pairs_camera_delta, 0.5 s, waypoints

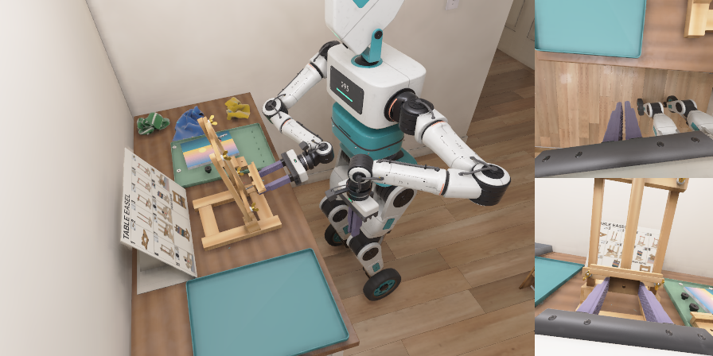R -34 20 1309, -91 42 0, -30 -64 71, 63. L 266 162 1154, 9 72 69, -45 -59 67, 6. Base. Camera 1042, -9 -72 -69

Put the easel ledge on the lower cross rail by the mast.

R: position x=-4 y=+2 z=+0 rotation rx=-0.2 ry=-0.3 rz=+0.3 grip=-7 | L: position x=+0 y=+0 z=+0 grip=+2
